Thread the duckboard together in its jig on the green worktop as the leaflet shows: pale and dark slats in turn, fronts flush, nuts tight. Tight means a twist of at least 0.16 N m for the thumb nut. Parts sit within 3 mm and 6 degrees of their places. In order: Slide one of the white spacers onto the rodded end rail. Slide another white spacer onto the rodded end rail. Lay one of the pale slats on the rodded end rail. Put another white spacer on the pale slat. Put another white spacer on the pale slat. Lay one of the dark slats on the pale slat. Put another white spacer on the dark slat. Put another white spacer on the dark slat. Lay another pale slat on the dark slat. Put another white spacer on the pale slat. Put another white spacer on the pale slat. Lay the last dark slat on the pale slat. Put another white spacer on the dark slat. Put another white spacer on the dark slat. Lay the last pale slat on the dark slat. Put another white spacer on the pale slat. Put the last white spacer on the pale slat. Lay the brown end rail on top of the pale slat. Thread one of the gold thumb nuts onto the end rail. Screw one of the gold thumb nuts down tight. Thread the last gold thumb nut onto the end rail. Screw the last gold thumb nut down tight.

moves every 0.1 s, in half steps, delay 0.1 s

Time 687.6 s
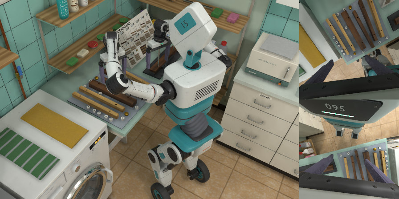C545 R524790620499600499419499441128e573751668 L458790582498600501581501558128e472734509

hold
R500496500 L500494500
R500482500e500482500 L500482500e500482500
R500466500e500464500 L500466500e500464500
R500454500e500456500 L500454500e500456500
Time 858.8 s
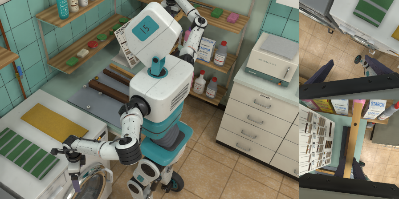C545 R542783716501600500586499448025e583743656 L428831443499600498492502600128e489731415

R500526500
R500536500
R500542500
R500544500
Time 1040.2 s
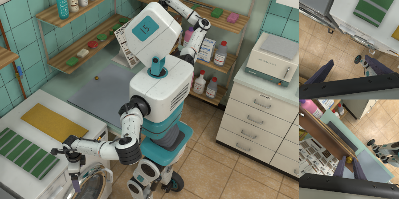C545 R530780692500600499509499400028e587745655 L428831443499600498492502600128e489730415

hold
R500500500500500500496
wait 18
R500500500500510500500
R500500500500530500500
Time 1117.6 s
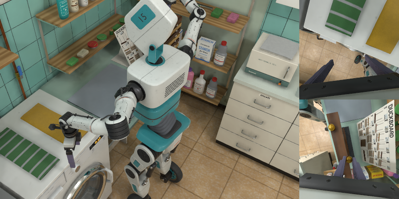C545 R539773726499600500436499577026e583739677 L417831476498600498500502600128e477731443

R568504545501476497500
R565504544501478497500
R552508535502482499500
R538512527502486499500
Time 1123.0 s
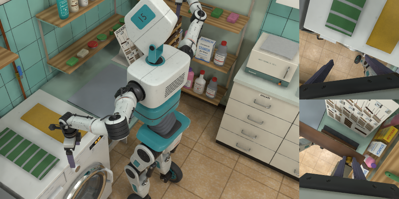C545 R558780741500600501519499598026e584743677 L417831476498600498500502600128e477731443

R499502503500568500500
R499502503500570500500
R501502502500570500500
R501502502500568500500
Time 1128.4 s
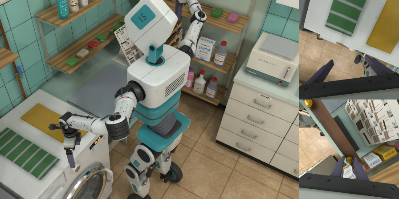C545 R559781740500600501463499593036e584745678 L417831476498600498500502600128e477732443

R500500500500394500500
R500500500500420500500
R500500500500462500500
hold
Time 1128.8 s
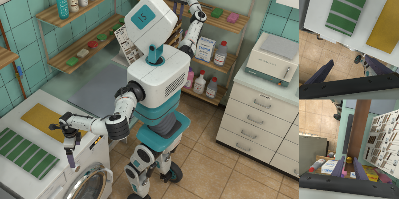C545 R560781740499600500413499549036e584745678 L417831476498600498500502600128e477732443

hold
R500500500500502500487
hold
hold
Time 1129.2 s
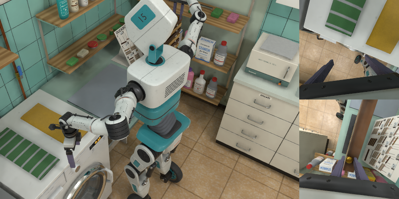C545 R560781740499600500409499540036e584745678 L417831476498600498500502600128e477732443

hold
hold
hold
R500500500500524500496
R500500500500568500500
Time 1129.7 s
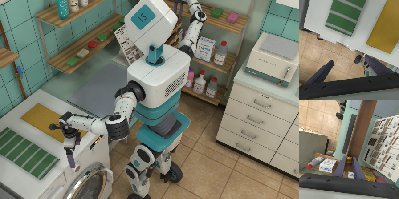C545 R560781740499600500409499541026e584745678 L417831476498600498500502600128e477732443

R500500500500600500500
R500500500500610500500
R500500500500610500500e502494499
R500500500500610500500
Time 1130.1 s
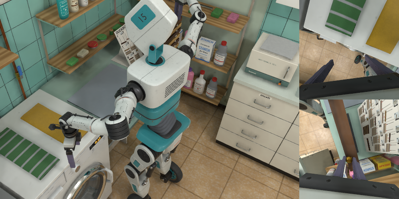C545 R559781740499600501453499588026e584745678 L417831476498600498500502600128e477732443

R500500500500610500500
R500500500500610500500
R500500500500610500500
R500500500500610500500
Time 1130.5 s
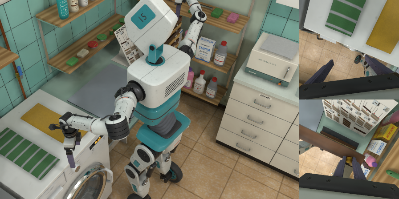C545 R558781741500600501524499597026e584745678 L417831476498600498500502600128e477731443

R500500500500610500500
R500500500500610500500
R500500500500610500500
R498502501500610500500e502496499
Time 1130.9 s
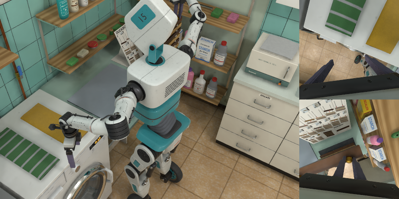C545 R558781742501600500588499547026e584746678 L417831476498600498500502600128e477731443

R498502501500610500500
R500502500500610500500
R500502500500610500500
R500502500500610500500
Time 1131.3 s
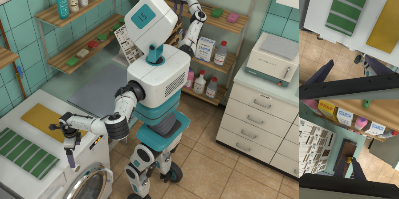C545 R558781743501600500594499466026e584745678 L417831476498600498500502600128e477731443

R500502500500610500500
R500502500500610500500
R500502500500610500500
R500502500500610500500e501496497
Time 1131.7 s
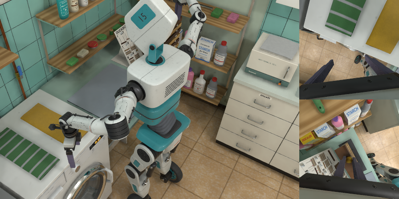C545 R560781743500600499538499407026e584746678 L417831476498600498500502600128e477731443

R500502500500584500500
R500502500500540500500
hold
hold
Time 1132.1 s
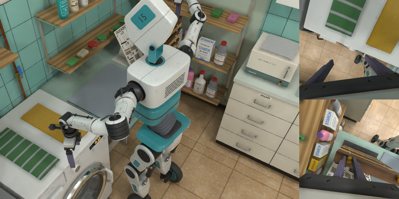C545 R561781743500600499471499404026e584745678 L417831476498600498500502600128e477732443

R500502500500500500514
R500502500500500500509
hold
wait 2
R500500500
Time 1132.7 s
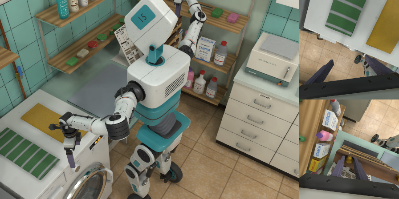C545 R561781743500600499469499405035e584745678 L417831476498600498500502600128e477732443

R500498500500492500500
R500498500500454500500
R500500500500412500500
R500500500500394500500
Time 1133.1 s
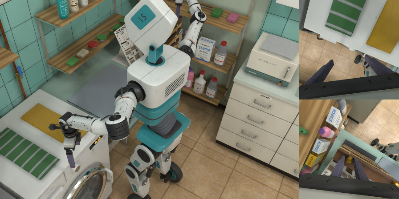C545 R561781743500600499493499400035e584745678 L417831476498600498500502600128e477732443

R501500502500390500500
R499500503500390500500
R498500501500390500500
R500500500500390500500
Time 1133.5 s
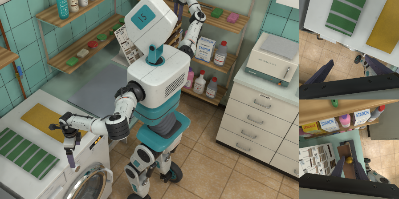C545 R559781744501600499569499428035e583746678 L417831476498600498500502600128e477732443

R502500499500390500500
R500500500500390500500e506496494
R499500498501390502500
R499500498501390502500
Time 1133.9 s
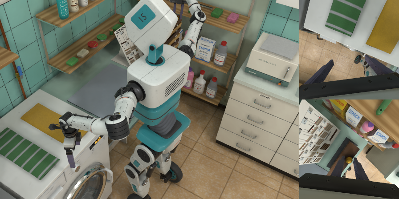C545 R558781743501600500600499493035e584745678 L417831476498600498500502600128e477732443

R500500500500390500500
R501500502500390500500
R501500502500390500500
R500500500500390500500
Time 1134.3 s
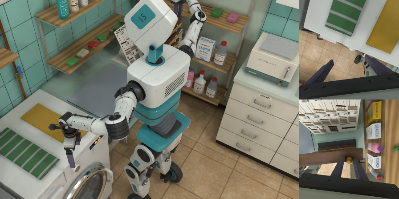C545 R557781742500600501564499577035e584745678 L417831476498600498500502600128e477731443

R499500498500390500500
R500500500500390500500
R502500499500392500500e502494499
R500500500500392500500
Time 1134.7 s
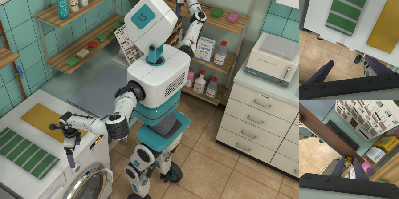C545 R558781741500600501496499600035e584746678 L417831476498600498500502600128e477731443

R500498500500390500500
R500500500500390500500
R501500502500398500500
R501500502500436500500
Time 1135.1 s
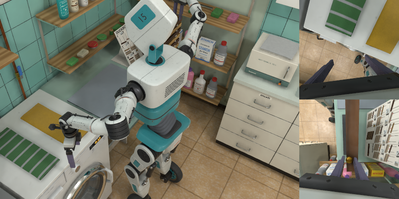C545 R560781740499600500418499557035e584745678 L417831476498600498500502600128e477732443

R500500500
hold
R500500500500500500487
hold
hold
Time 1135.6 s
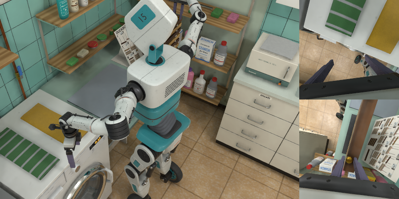C545 R560781740499600500409499541035e584745678 L417831476498600498500502600128e477732443

hold
hold
hold
R500500500500508500500
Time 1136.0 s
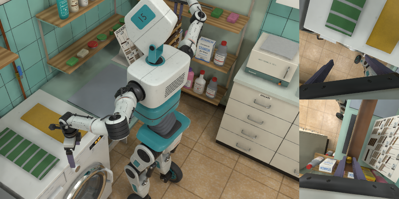C545 R560781740499600500409499541026e584745678 L417831476498600498500502600128e477732443

R500500500500546500500
R500502500500588500500
R500502500500606500500
R500502500500610500500e502494499
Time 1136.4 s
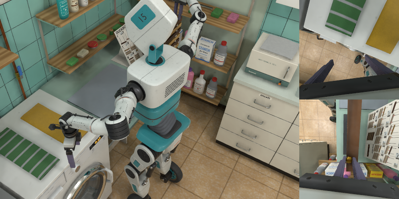C545 R559781740499600501428499569026e584745678 L417831476498600498500502600128e477732443

R500500500500610500500
R498500501500610500500
R498500501500610500500
R500500500500610500500
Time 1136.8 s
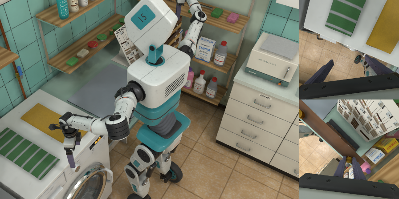C545 R558781741500600501503499600026e584745678 L417831476498600498500502600128e477732443

R500500500500610500500
R500500500500610500500
R500500500500610500500
R500500500500610500500
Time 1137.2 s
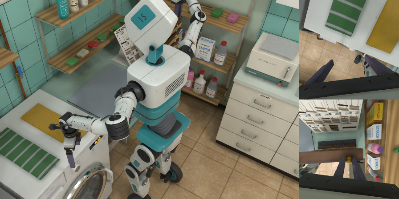C545 R558781742501600500576499565026e584745678 L417831476498600498500502600128e477732443

R501502502500610500500e503496498
R501502502500610500500
R501502502502610499500
R501502502502610499500
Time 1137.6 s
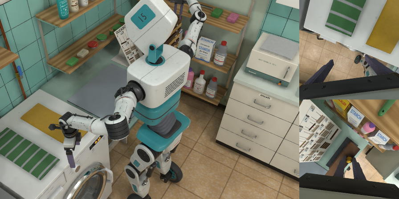C545 R558781743501600500599499487026e584745678 L417831476498600498500502600128e477731443

R501502502500610500500
R501502502500610500500
R501502502500610500500
R501502502500610500500
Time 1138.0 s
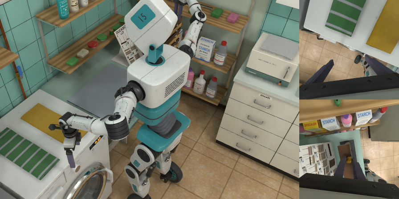C545 R559781744500600499557499418026e584746678 L417831476498600498500502600128e477731443

R501502502500610500500
R500502500500602500500e502496499
R500502500500564500500
R500502500500522500500
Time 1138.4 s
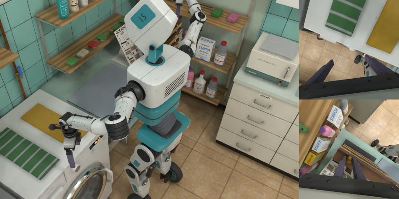C545 R561781743500600499479499402026e584746678 L417831476498600498500502600128e477731443

hold
R500502500500500500500
R500502500500500500514
R500502500500500500510
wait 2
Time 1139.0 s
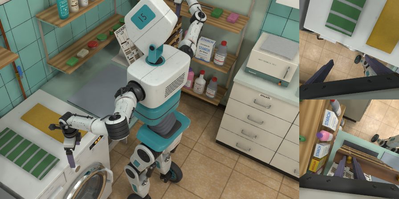C545 R561781743500600499469499405026e584746678 L417831476498600498500502600128e477731443

R500500500500492500500
R500498500500454500500
R500498500500412500500
R498500501500394500500
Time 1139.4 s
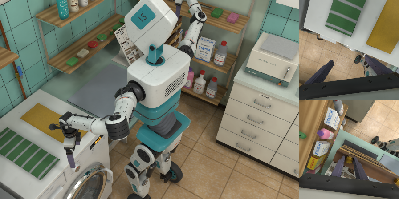C545 R561781743500600499484499401036e584746678 L417831476498600498500502600128e477732443

R498500501500390500500
R500500500500390500500
R500500500500390500500
R500500500500390500500
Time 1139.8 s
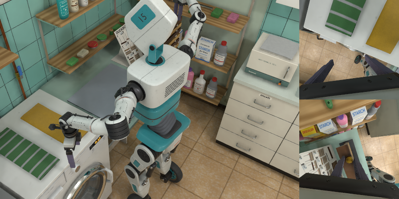C545 R559781744500600499561499421036e584746678 L417831476498600498500502600128e477732443

R500500500500390500500
R503500501500390500500e504494495
R503498501500390500500
R500498500501390502500
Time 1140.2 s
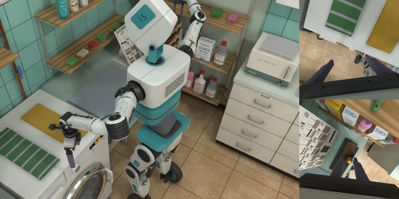C545 R558781743501600500600499493036e584745678 L417831476498600498500502600128e477731443

R498500501501390502500
R500502500500390500500
R500502500500390500500
R500500500500390500500
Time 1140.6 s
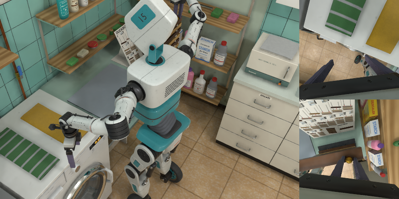C545 R557781742500600501572499569036e584745678 L417831476498600498500502600128e477731443

R500500500500390500500
R500500500500390500500
R500500500500390500500
R500500500500390500500e503494498
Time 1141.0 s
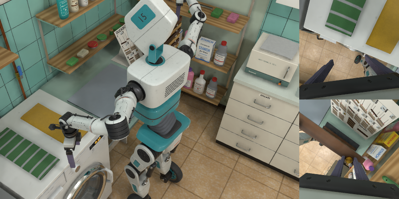C545 R558781741500600501497499600036e584746678 L417831476498600498500502600128e477731443

R502500499500390500500
R502500499500390500500
R500500500500398500500
R498500501500438500500
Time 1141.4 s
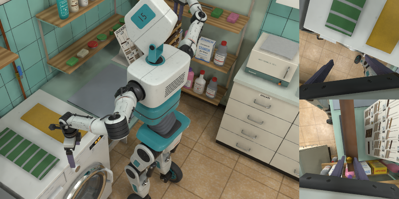C545 R560781740499600501423499564036e585745678 L417831476498600498500502600128e476731443

R500500500500478500500
hold
R500500500500502500487
hold
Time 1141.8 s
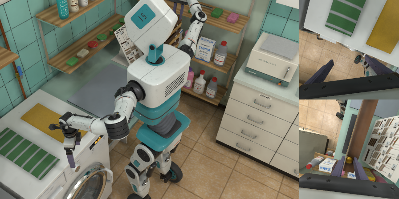C545 R560781740499600500408499540036e585745678 L417831476498600498500502600128e477731443

hold
hold
R500500500500508500500
R500500500500546500500
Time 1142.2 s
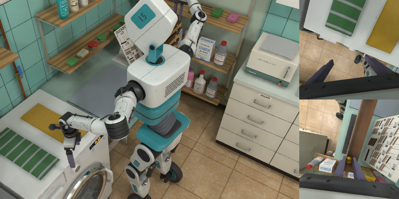C545 R560781740499600500409499541026e585745678 L417831476498600498500502600128e477731443

R500500500500588500500
R500500500500606500500
R500500500500608500500
R500500500500610500500e499494498
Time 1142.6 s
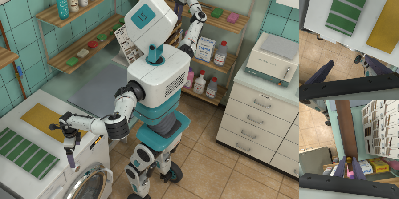C545 R559781740499600501444499583026e584746678 L417831476498600498500502600128e477731443

R500500500500610500500
R500500500500610500500
R500500500500610500500
R500500500500610500500
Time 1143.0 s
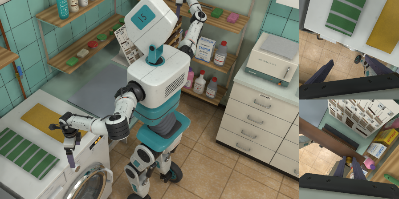C545 R558781741500600501513499599026e584745678 L417831476498600498500502600128e477732443

R498500501500610500500
R498500501500610500500
R500500500500610500500
R500500500500610500500
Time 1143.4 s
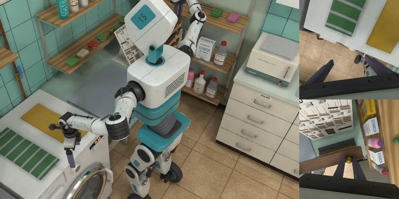C545 R558781742501600500588499548026e584746678 L417831476498600498500502600128e477732443

R500500500500610500500e503496498
R500500500500610500500
R500500500500610500500
R500500500500610500500
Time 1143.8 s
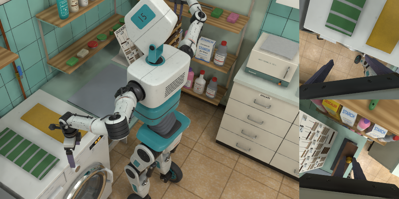C545 R558781743501600500594499467026e584745678 L417831476498600498500502600128e477731443

R500500500500610500500
R501500502500610500500
R501500502500610500500
R501500502500610500500
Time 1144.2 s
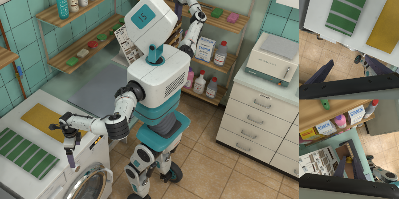C545 R560781743500600499538499408026e584746678 L417831476498600498500502600128e477731443

R501500502500602500500e501494497
R501500502500564500500
R501500502500524500500
hold
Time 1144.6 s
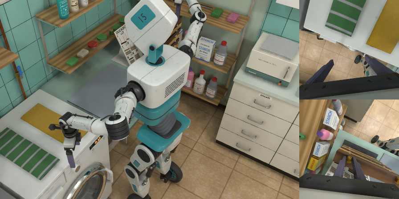C545 R561781743499600499471499404026e584746678 L417831476498600498500502600128e477732443

hold
R500500500500498500514
R500500500500498500509
hold
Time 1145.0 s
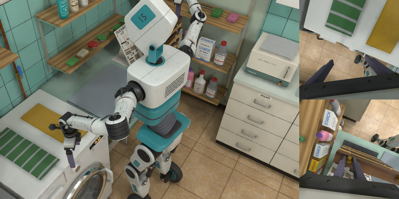C545 R561781743499600499469499405028e584746678 L417831476498600498500502600128e477732443

hold
R500500500500492500500
R500500500500454500500
R500500500500412500500
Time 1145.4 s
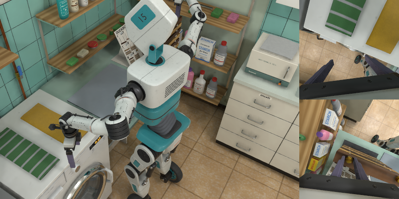C545 R561781743499600499476499403035e584746678 L417831476498600498500502600128e477732443

R500502500502394499500
R500502500502390499500
R501500502500390500500
R498498501500390500500
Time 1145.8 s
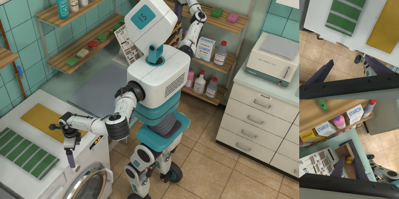C545 R560782744500600499553499415035e584746678 L417831476498600498500502600128e477732443

R498498501500390500500
R500500500500390500500
R502500499500390500500
R502500499500390500500e505494497
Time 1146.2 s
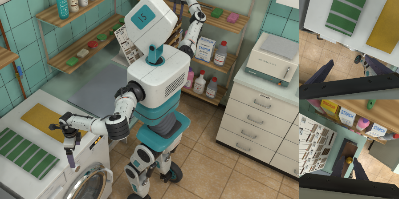C545 R558781744501600500598499482035e584746678 L417831476498600498500502600128e477732443

R500500500500390500500
R500500500500390500500
R500500500500390500500
R500500500500390500500
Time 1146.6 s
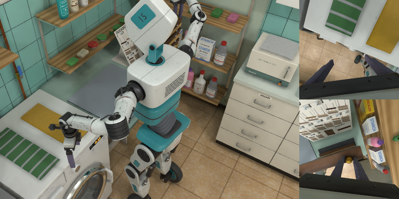C545 R557782742501600500579499562035e584745678 L417831476498600498500502600128e477731443

R500500500500390500500
R500500500500392500500
R500500500500392500500
R500500500500390500500
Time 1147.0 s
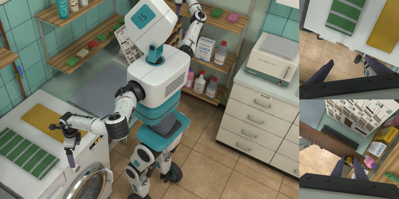C545 R558781741500600501508499600035e584746678 L417831476498600498500502600128e477731443

R500500500500390500500
R500500500500390500500e501494497
R500500500500390500500
R500498500500398500500
